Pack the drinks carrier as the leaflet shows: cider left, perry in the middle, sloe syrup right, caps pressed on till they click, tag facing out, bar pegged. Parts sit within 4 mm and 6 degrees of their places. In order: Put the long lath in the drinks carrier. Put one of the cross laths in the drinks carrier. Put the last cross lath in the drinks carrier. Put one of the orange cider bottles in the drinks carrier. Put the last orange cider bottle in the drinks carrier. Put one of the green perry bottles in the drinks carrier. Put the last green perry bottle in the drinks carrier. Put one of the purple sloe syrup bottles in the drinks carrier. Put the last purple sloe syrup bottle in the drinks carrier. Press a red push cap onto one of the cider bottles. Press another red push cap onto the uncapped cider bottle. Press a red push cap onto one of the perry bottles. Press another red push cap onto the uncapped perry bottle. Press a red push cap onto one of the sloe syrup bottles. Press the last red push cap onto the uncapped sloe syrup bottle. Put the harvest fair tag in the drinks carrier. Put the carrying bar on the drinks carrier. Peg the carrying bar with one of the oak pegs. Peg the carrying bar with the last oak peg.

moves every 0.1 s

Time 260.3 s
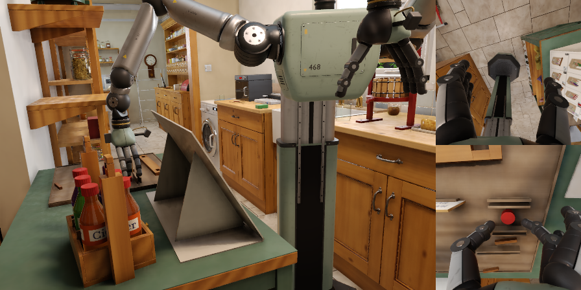C514 R416582511500600500547500412046t500467645i523591636m500531647r477589637e452444530 L580515410501600501400501497126t500576645i523426647m500426647r477426647e645433445

R501510500i500504498r500503499
R501509501i500504498r500503499
R501507501i500504498r500503498
R501505501i500504498r500504498
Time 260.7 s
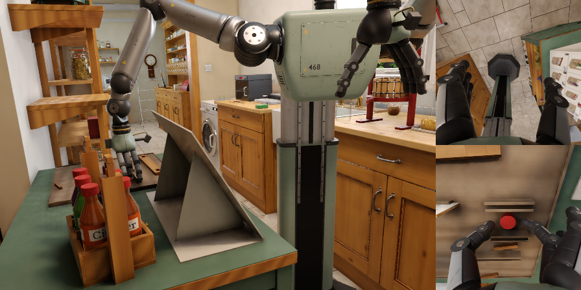C514 R416587511500600500547500412046t500467645i523597633m500531647r477593635e450448529 L580515410501600501400501497126t500576645i523426647m500426647r477426647e645433445

Ri500504497
Ri500505496r500503498
Rr500503498
Rr500503498
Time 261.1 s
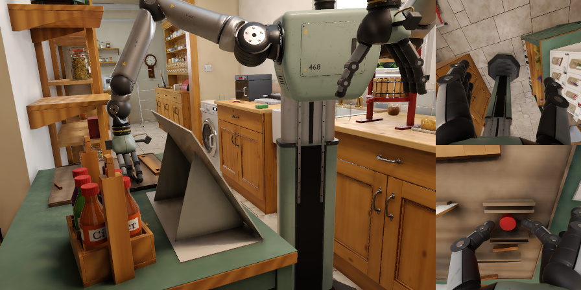C514 R416587511500600500547500412046t500467645i523602629m500531647r477598632e450448529 L580515410501600501400501497126t500576645i523426647m500426647r477426647e645433445

Rt500510500m500493500r500503498
Ri500501499m500495501r500503498
Rm500495501r500503498
Rm500494501r500503498
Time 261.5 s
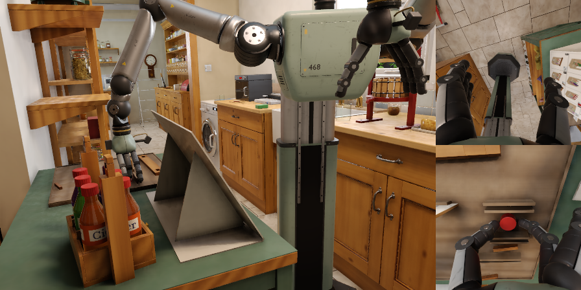C514 R416587511500600500547500412032t500476645i523603628m500526647r477602629e450448529 L580515410501600501400501497126t500576645i523426647m500426647r477426647e645433445

Rm500493500r500502498
Rm500492499r500501499
Rt500501500m500492499
Rt500502500m500491499
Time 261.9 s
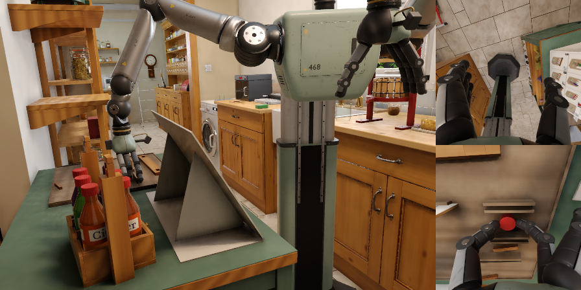C514 R416587511500600500547500412026t500476645i523604628m500520648r477604628e450448529 L580515410501600501400501497126t500576645i523426647m500426647r477426647e645433445

Rt500503500m500491498
Rt500505499m500490497
Rt500507498m500489496
Rt500509497
Rt500510496
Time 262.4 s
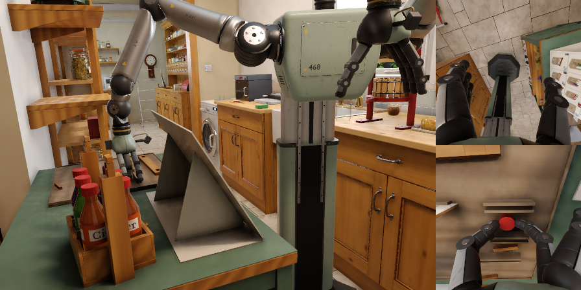C514 R416587511500600500547500412025t500476645i523604628m500518648r477604628e450448529 L580515410501600501400501497126t500576645i523426647m500426647r477426647e645433445

hold
R501495501
R501491501
R501488501
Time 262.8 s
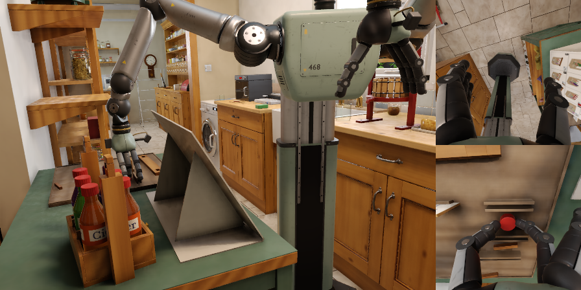C514 R416586511500600500547500412024t500477644i523604628m500520648r477604628e451447529 L580515410501600501400501497126t500576645i523426647m500426647r477426647e645433445

R501487501
R501488501
R501491501
R501495501
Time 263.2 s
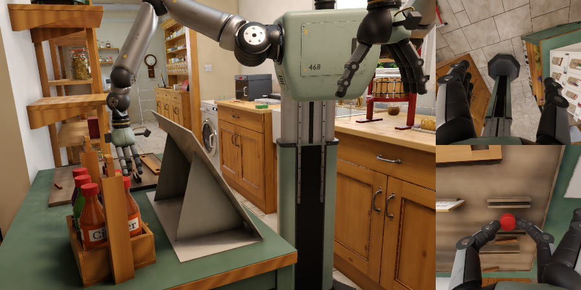C514 R416581511500600500547500412024t500477644i523604628m500520648r477604628e453443530 L580515410501600500400501497126t500576645i523426647m500426647r477426647e645433445

hold
hold
Rt500502501i500495505m500494499r500495505
Rt500503501i500490508m500490497r500490508
Rt500505502i500490508m500489497r500490508
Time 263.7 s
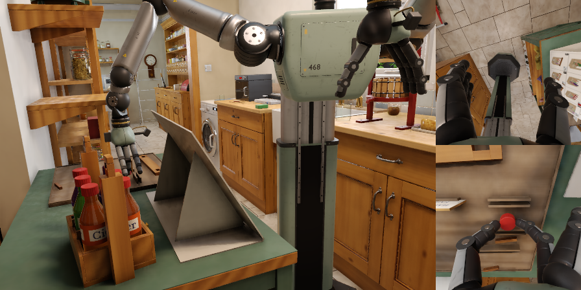C514 R416581511500600500547500412025t500476645i523600632m500519648r477600632e453443530 L580515410501600501400501497126t500576645i523426647m500426647r477426647e645433445

Rt500508501i500490508r500490508
Rt500511499i500489507m500489497r500489507
Rt500514496i500489507r500489507
Rt500512494i500489506r500489506
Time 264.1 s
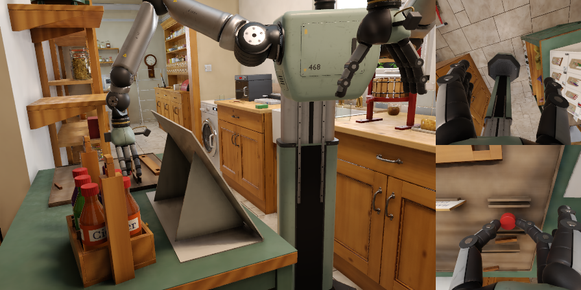C514 R416581511500600500547500412024t500478647i523586641m500520648r477586641e453443530 L580515410501600501400501497126t500576645i523426647m500426647r477426647e645433445

Rt500508495i500489506m500489497r500489506
Rt500505495i500489505m500489497r500489505
Rt500505495i500488505r500488505
Rt500505495i500488505r500488505
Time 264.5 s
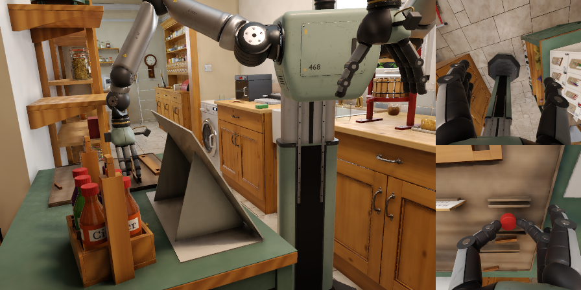C514 R416581511500600500547500412025t500479644i523573648m500521649r477573648e453443530 L580515410501600501400501497126t500576645i523426647m500426647r477426647e645433445

Ri500488504r500488504
Rt500500503i500480505r500480505
R501498501t500501505i500480504r500480504
R501497501t500505505i500480503r500480503
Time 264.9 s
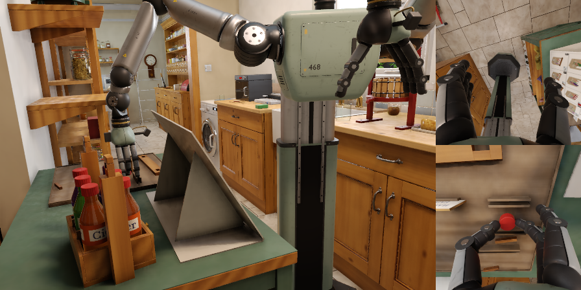C514 R416581511500600500547500412025t500475646i523554653m500519648r477554653e453443530 L580515410501600501400501497126t500576645i523426647m500426647r477426647e645433445

R501496501t500507504i500480501m500491497r500480501
Rt500511500i500480500m500490497r500480500
R501498501t500513496i500482499r500482499
hold
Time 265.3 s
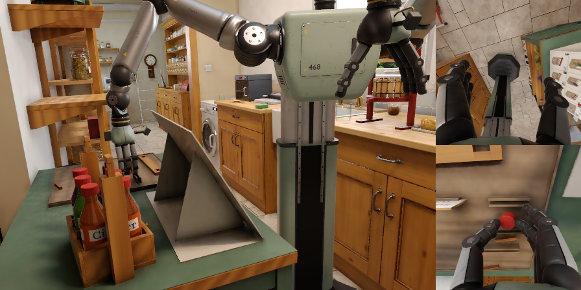C514 R416580511500600500547500412024t500477649i523530654m500519649r477530654e453443530 L580515410501600501400501497126t500576645i523426647m500426647r477426647e645433445

hold
Rt500497497i500493497r500492497
Rt500493499i500494497
Ri500494498m500505501r500494498
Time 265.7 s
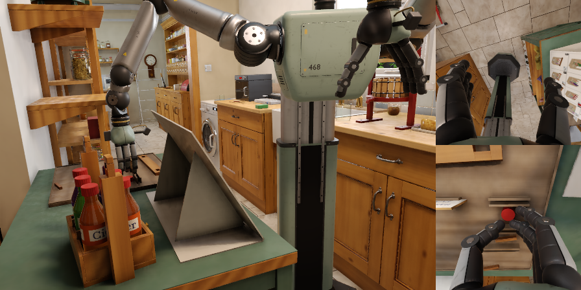C514 R416580511500600500547500412008t500483645i523520652m500509646r477520652e453443530 L580515410501600501400501497126t500576645i523426647m500426647r477426647e645433445

Ri500493497r500494497
Ri500494497m500505501r500494497
Ri500495497r500495497
Ri500496497r500496497
